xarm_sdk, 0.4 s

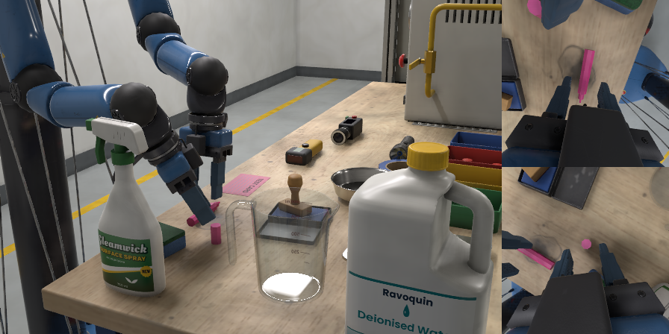R 583 -272 66, 36 30 -88, 64 -76 0, 45. L 519 -164 55, 0 -14 -99, -100 1 0, 45. Camera 1124 -1119 490, -44 84 -33, 89 46 -2
right.set_servo_cartesian([582.7, -271.7, 65.8, -180.0, -28.0, 40.1])
right.set_gripper_position(407)
left.set_servo_cartesian([519.0, -163.8, 54.7, -179.9, -7.9, -90.4])
left.set_gripper_position(411)

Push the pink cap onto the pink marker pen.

right.set_servo_cartesian([595.4, -264.8, 38.1, -180.0, -28.0, 40.1])
left.set_servo_cartesian([521.3, -166.3, 29.3, -179.9, -7.9, -90.5])
